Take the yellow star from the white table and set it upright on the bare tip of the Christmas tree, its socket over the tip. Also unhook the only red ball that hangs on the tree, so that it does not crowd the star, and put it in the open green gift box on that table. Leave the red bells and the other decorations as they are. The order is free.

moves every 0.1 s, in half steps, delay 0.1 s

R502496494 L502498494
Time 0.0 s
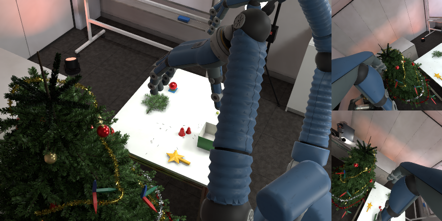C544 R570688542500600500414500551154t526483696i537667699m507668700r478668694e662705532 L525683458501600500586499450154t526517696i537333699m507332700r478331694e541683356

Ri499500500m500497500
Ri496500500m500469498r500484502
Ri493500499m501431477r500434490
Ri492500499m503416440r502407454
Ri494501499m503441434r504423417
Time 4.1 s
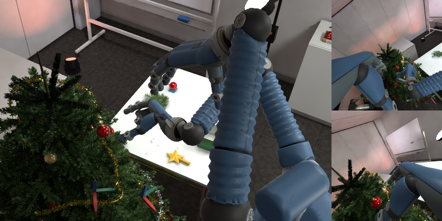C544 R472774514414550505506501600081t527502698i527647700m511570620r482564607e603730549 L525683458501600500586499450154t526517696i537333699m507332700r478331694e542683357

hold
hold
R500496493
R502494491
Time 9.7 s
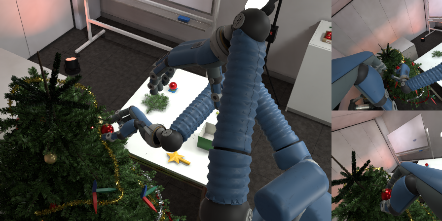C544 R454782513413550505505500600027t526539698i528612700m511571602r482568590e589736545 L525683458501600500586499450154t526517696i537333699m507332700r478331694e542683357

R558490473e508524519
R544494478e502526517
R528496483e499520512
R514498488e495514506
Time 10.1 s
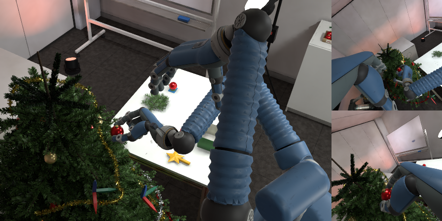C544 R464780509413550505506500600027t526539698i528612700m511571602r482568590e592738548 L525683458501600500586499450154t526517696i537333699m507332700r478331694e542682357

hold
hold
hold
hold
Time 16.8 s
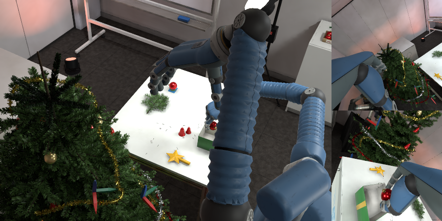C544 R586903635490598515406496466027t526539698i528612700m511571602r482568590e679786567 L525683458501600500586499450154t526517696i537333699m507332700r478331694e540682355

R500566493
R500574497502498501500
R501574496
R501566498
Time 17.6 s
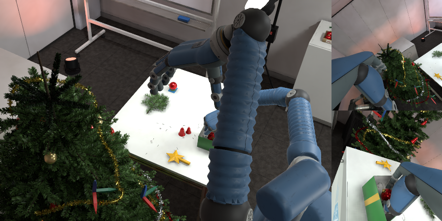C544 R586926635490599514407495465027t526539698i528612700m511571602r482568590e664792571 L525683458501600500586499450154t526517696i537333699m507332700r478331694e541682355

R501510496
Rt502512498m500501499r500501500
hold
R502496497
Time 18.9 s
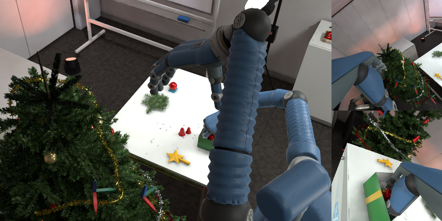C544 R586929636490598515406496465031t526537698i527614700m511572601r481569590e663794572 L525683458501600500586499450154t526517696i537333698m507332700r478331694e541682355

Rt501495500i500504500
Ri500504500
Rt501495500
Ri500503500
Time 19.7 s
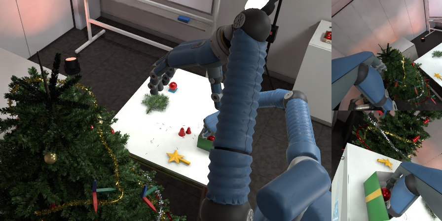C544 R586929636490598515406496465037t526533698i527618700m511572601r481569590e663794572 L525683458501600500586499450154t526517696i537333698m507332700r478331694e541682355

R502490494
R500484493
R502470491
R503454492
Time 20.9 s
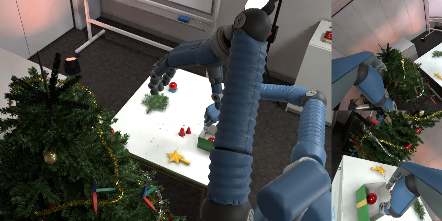C544 R586904634490598516406496465037t527532698i527618700m511571616r482565605e682789566 L525683458501600500586499450154t526517696i537333699m507332700r478331694e541682355

Rm500500503r500500501
hold
hold
hold
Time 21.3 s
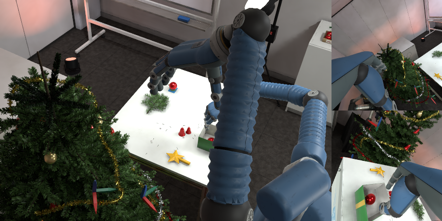C544 R587902634490598515406496465037t527532698i527618700m511570619r482565606e683789566 L525683458501600500586499450154t526517696i537333698m507332700r478331694e541683355

Rt500498501i500503501m500500502
Rt499487503i501511502m499498517
Rt500475503i506530502m497521553
Rt500461499i512540499m496563572
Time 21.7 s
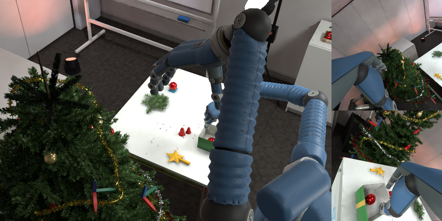C544 R587901634490598515406496465043t526527699i527623701m511568625r482565606e683789566 L525683458501600500586499450154t526517696i537333698m507332700r478331694e541682355

R502494494t501470497i509529497m500592555
Rt500478496i508516497m503574523
Ri504508498
Ri503505499m502512499
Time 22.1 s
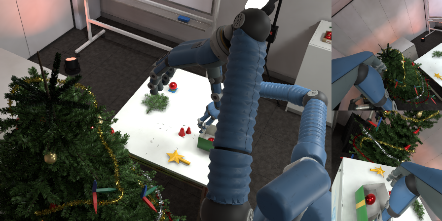C544 R587902634490598515407496465146t527488698i539663700m509656700r482565606e683789566 L525683458501600500586499450154t526517696i537333698m507332700r478331694e541682355

hold
hold
R495496486498498499500t500502501i500498501m500498500
R487496478500492497500t500504501i500493501m500495500
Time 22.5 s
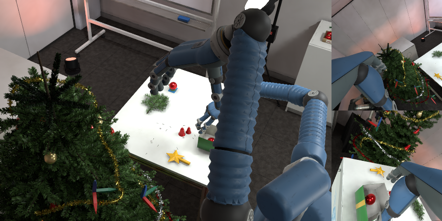C544 R587901634490598515406496465154t526482696i541667699m511667699r482565606e683789566 L525683458501600500586499450154t526517696i537333699m507332700r478331694e541682355

R469496462498484496500t500508502i500492501m500495500
R453496450496476495500t500509501i501494499m500492500
R433496433495468494500t500511501i501498498m500488500
R421498421494462491500m500488500
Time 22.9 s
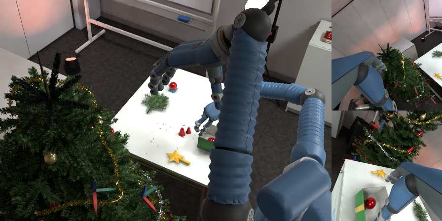C544 R582902630490599513409497458143t526489698i541655702m511661699r482565606e678787568 L525683458501600500586499450154t526517696i537333698m507332700r478331694e541682355

R415498414494458491500i500492499m500488500
R415498409493458490500i500490499m500488500
R416496405492458491500t500503498i500489500m500488500
R416496405492458491500t500508499i500488500m500488500
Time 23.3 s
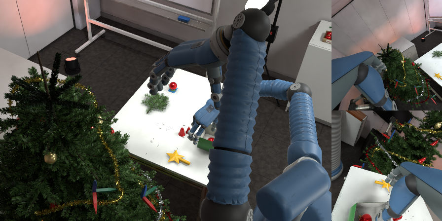C544 R568903616493599508422499438121t526498699i542646700m511644699r482565606e662782572 L525683458501600500586499450154t526517696i537333698m507332700r478331694e541682355

R419502407493460492500t500510499i500487500m500488500
R423510415493462492500t500511500i500488500m500488500
R435524429495468494500t500512500i500488500m500488500
R449538445495474494500t500512500i500488500m500488500
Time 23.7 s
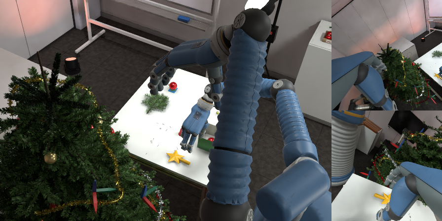C544 R554903601497600502439500421095t526509698i542631700m511629699r482565606e643780573 L525683458501600500586499450154t526517696i537333698m507332700r478331694e541682355

R466552462497484498500t500511500i500488500m500488500
R481562476498490499500t500511500i500488500m500488500
R494564485t500511500i500488500m500490500
R500560493t500511500i500495500m500495500
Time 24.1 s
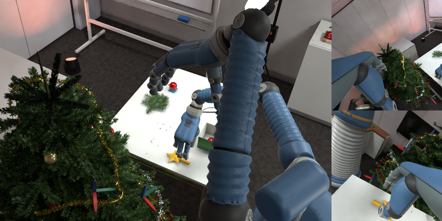C544 R547912593501600499450500413065t526524698i542615700m511613700r482565606e628784573 L525683458501600500586499450154t526517696i537333698m507332700r478331694e541682356

R502544497t500511500i500495500m500497500
R504528498t500511500m500499500
R502512497t501500500i500498500m500498500
Rt501503499i500497499m500497499r500500498
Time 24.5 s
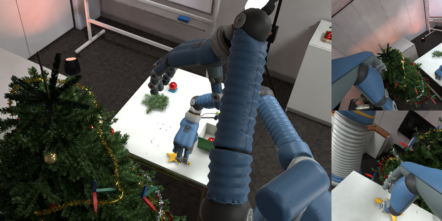C544 R547921593501600499451499413044t526538698i542607700m511607699r482565606e624790572 L525683458501600500586499450154t526517696i537333698m507332700r478331694e541682355

Rt500501500i500499500m501500500r500500501
Rt500507499i500498499m500499499r500500499
Rt500510498i499496499m500497499r500500495
Rt500499500i500501500m500501500r500500501
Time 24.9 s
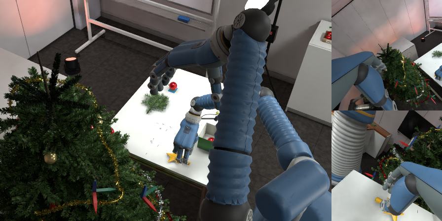C544 R547922593500600499451499413039t527541698i542605699m511606699r482565606e624791572 L525683458501600500586499450154t526517696i537333698m507332700r478331694e541682355

Rt500501500i500500501m500500501r500500501
R501496496t499497501i501504501m500503501r500500504
R500496497t500501500i500499500m500499500r500501500
Rt500499501i500502500m500502500r500500501
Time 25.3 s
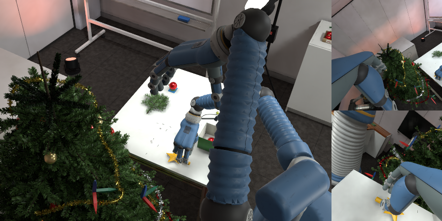C544 R547922593500600499450500413036t527544697i542605700m511605699r482565606e624791572 L525683458501600500586499450154t526517696i537333699m507332700r478331694e541682356

R501496498
hold
hold
hold
R502500497
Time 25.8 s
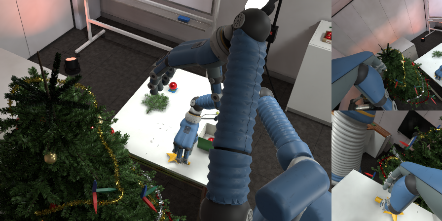C544 R547923594500600499450499413039t527543698i542607700m511607699r482565606e624791572 L525683458501600500586499450154t526517696i537333698m507332700r478331694e541682356

R502508497t500501500
R502522497t500504500i500498500m500499500r500500499
R502532497t500501500i500499500r500500501
R502538497r500500501
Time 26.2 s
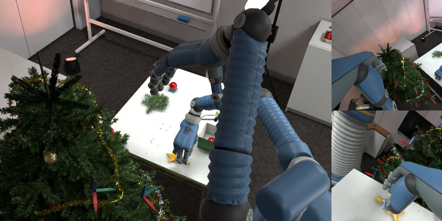C544 R547925594500600499450499413036t527545698i542606700m511607699r482565606e623792572 L525683458501600500586499450154t526517696i537333698m507332700r478331694e541682356

R504538498r500500501
R502530497
R502522497r500500499
R501512496
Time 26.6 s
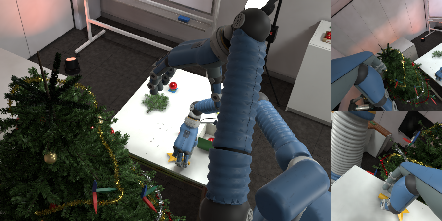C544 R547932594500600499450499413037t527544698i542606700m511606699r482565607e620798571 L525683458501600500586499450154t526517696i537333698m507332700r478331694e541682356

R501508496
hold
hold
hold
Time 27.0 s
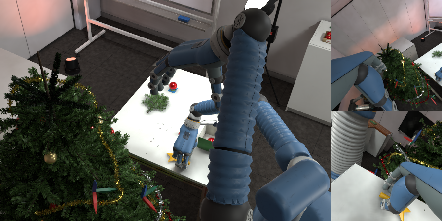C544 R547934594500600499450499413037t527544698i542606700m511606699r482565606e619799571 L525683458501600500586499450154t526517696i537333698m507332700r478331694e541682355

Rt500504500i500496500m500496500
Rt500505500i500495500
Rt500505500i500495500m500495500
Rt500504500i500495500m500495500
Rt500504500i500495500m500495500
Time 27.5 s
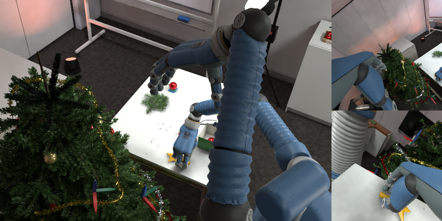C544 R547934594500600499450500413027t527549698i542601700m511601699r482565606e619799571 L525683458501600500586499450154t526517696i537333698m507332700r478331694e541682356

Rt500504500i500495500m500495500
Rt500504500i500495500m500495500
Rt499504500i500495500m500495500
Rt499500500i500500499m500495500
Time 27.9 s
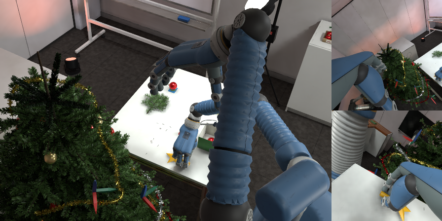C544 R547934594500600499450500413017t527552698i542595700m511595700r482565606e619799571 L525683458501600500586499450154t526517696i537333698m507332700r478331694e541682356

Rt500505498i499497499m500499499
Rt501516495i499493498m499495497r500500496
Rt502525492i498489496m499492495r500500495
Rt503526492i498488496m499489495r500500495
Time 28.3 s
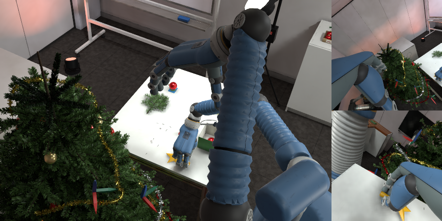C544 R547934594500600499450500413014t526554698i542593700m511594699r482565604e619799571 L525683458501600500586499450154t526517696i537333699m507332700r478331694e541682356

Ri498488496r500500495
Rr500500495
Rt503524492r500501496
Rr500501496
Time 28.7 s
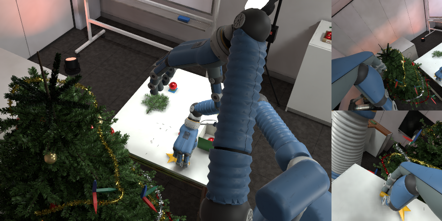C544 R547934594500600499450500413012t526555698i542593699m511593699r482565597e619799571 L525683458501600500586499450154t526517696i537333698m507332700r478331694e541682356

Rr500501496
Rr500501496
R501492496
R502484494r500502498
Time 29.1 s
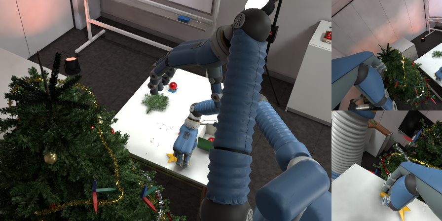C544 R547934594500600499450500413012t526555698i542593699m511593699r482566592e619799571 L525683458501600500586499450154t526517696i537333698m507332700r478331694e541682356

R502470494
R502454497r500502498
R502436497e512480504
R502424497
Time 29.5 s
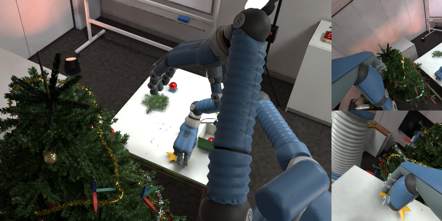C544 R547930594500600500450500413012t526555698i542593699m511593699r482569590e621796572 L525683458501600500586499450154t526517696i537333698m507332700r478331694e541682356

R501430496
R502448497
R502472497
hold
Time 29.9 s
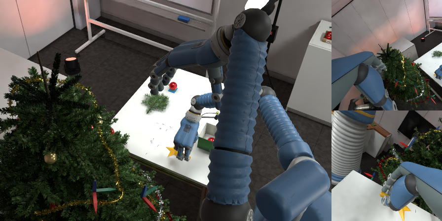C544 R547919594500600500451500413012t526555698i542593699m511593699r482569590e626790573 L525683458501600500586499450154t526517696i537333699m507332700r478331694e541682355

hold
hold
hold
R502494494
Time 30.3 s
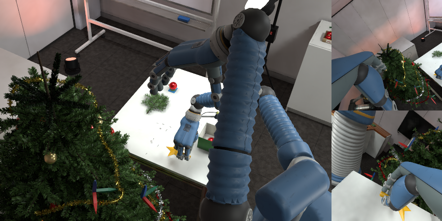C544 R547919594500600499450500413012t526555698i542593699m511593699r482569590e626790573 L525683458501600500586499450154t526517696i537333699m507332700r478331694e541682356

hold
R502494494
R502494494
hold
hold
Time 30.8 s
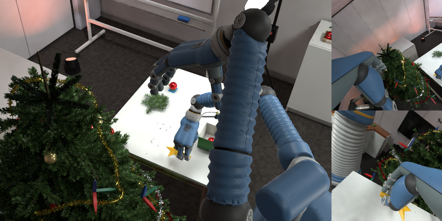C544 R547919594500600499450500413012t526555698i542593699m511593699r482569590e626789573 L525683458501600500586499450154t526517696i537333698m507332700r478331694e541682355

hold
hold
R499484492500500503500
R495470486502500504500
R486446475506500509500
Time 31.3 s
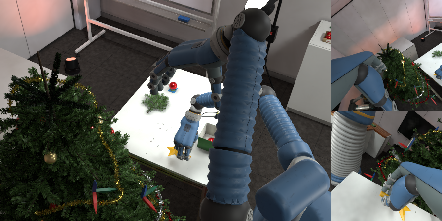C544 R547919593500600499450499413012t526555698i542593699m511593699r482569590e626789573 L525683458501600500586499450154t526517696i537333698m507332700r478331694e541682355

R482424464508500513500
R476398455510500517500
R473380452510500520500
R471370451510500520500
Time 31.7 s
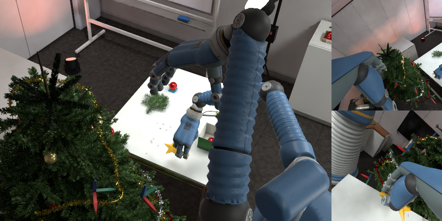C544 R543908589493600504450500413012t526555698i542593699m511593699r482569590e635781573 L525683458501600500586499450154t526517696i537333698m507332700r478331694e541682355

R469368452510500520500
R467372450508500519500
R466374452507498520500
R467376453507498520500
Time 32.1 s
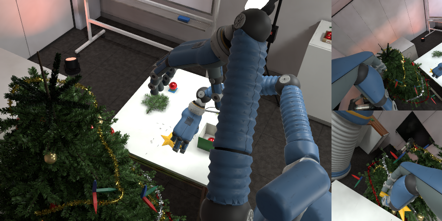C544 R537887582481597512450501414012t526555698i542593699m511593699r482569590e650770572 L525683458501600500586499450154t526517696i537333698m507332700r478331694e541682356

R472374454509498522500
R472372454509500522500e550488490
R473372452509500522500
R469372452509500522500
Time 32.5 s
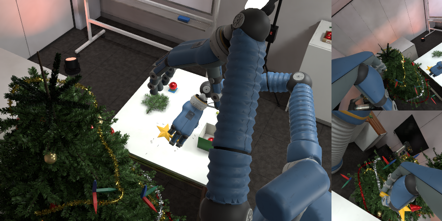C544 R530866575469593519450501414012t526555698i542593699m511593699r482569590e661766569 L525683458501600500586499450154t526517696i537333698m507332700r478331694e541682356

R466372452510498520500
R461374451512498521500
R463374450512498521500
R464374451510500523500
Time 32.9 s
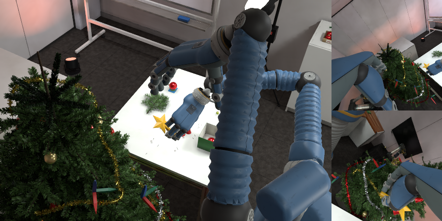C544 R524844568458587525450501414012t526555698i542593699m511593699r482569590e668762567 L525683458501600500586499450154t526517696i537333699m507332700r478331694e541683356

R467372453510500523500
R469374452510500523500
R470376450512498521500
R469378447512498521500e499474492
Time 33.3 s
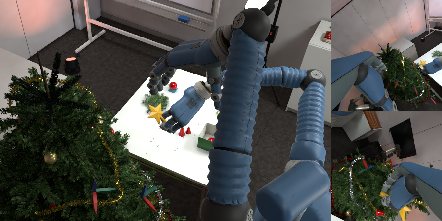C544 R516822561447579531449500414012t526555698i542593699m511593699r482569590e671758565 L525683458501600500586499450154t526517696i537333698m507332700r478331694e541683356

R468376446512498521500
R466374445510500523500t504524492i498488496
R464370448512500524500e489468492
R463370450512500524500e484474495
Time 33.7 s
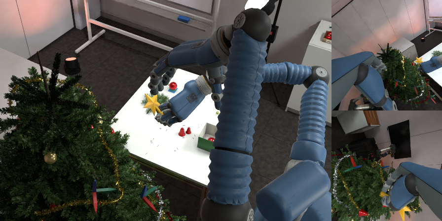C544 R510801553438570537449501414012t526555698i542593699m511593699r482569590e671751563 L525683458501600500586499450154t526517696i537333698m507332700r478331694e541683356

R462374454513498522500
R458380459510498523500
R456384462510498523500e470466490
R448386463510498523500e462470494
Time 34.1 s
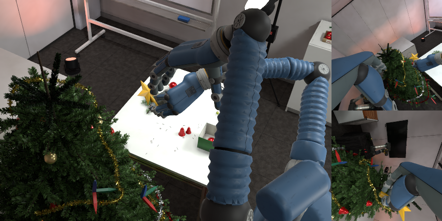C544 R503779546431559542449501414012t527555698i542593700m511593699r482569590e669744560 L525683458501600500586499450154t526517696i537333699m507332700r478331694e541682356

R442390464512498521500e453464493
R435392464512500521500e448454486
R431392466512500521500e447446481
R431396466512500521500
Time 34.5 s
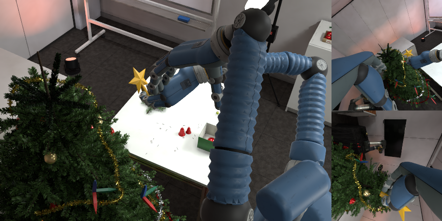C544 R492760542425548545449500414012t527555698i542593700m511593699r482569590e662735558 L525683458501600500586499450154t526517696i537333698m507332700r478331694e541682356

R431398469512498521500
R427402471512498521500
R419402475510500520500
R410404480510500520500
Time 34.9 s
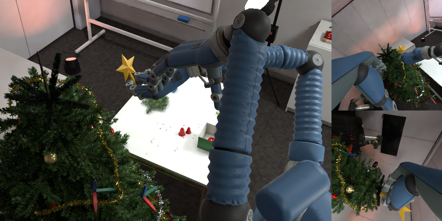C544 R479742537420537547449500414012t527555698i542593700m511593699r482569590e653725553 L525683458501600500586499450154t526517696i537333698m507332700r478331694e541682356

R403404483510500520500
R400408487510500520500
R398408489510500520500
R401408489510500520500
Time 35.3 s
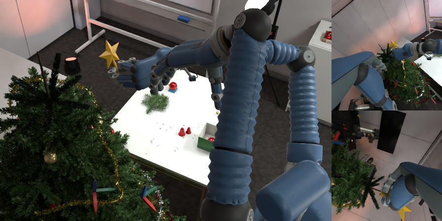C544 R463726535417527549449500414012t527555698i542593700m511593699r482569590e639716547 L525683458500600500586499450154t526517696i537333698m507332700r478331694e541682356

R404408488512498521500
R406408489512500521500
R406410489512500521500
R403416490510500520500
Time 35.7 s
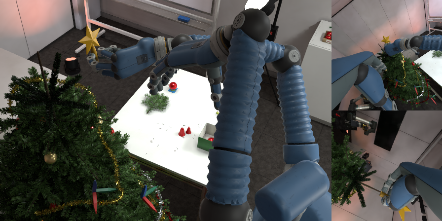C544 R445710534415517550449500414012t527555698i542593700m511593699r482569590e623713542 L525683458501600500586499450154t526517696i537333698m507332700r478331694e542682356

R401422489508500519500
R400432490510500517500
R400442493508500516500
R402462494508500513500
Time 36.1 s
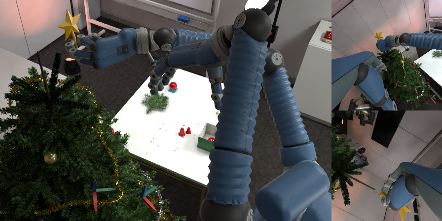C544 R427696533414507551449500414012t527555698i542593700m511593699r482569590e605714537 L525683458500600500586499450154t526517696i537333698m507332700r478331694e542682356

R405478494
R408494493504500508500
R412502491
R419512492
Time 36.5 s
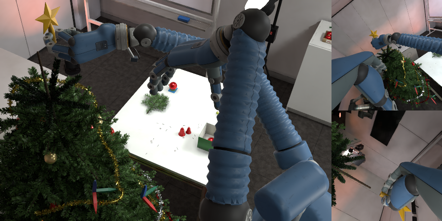C544 R410691532414503551449500414012t527555698i542593700m511593699r482569590e586720530 L525683458501600500586499450154t526517696i537333699m507332700r478331694e542682357

R430516490
R455522494
R479522494
R500516497
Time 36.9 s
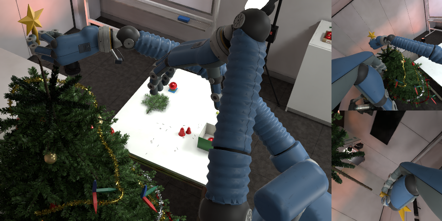C544 R397693531414502551449500414012t527555698i542593700m511593699r482569590e572726523 L525683458501600500586499450154t526517696i537333698m507332700r478331694e542682357

hold
hold
hold
hold
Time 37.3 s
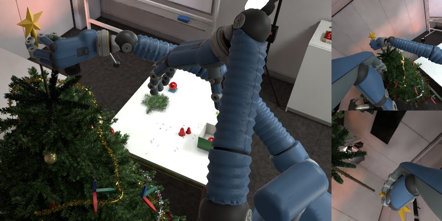C544 R396696532414500551449499414012t527555698i542593700m511593699r482569590e573727525 L525683458501600500586499450154t526517696i537333699m507332700r478331694e542682356

hold
R500500493
R502504494500500497500
R504506495
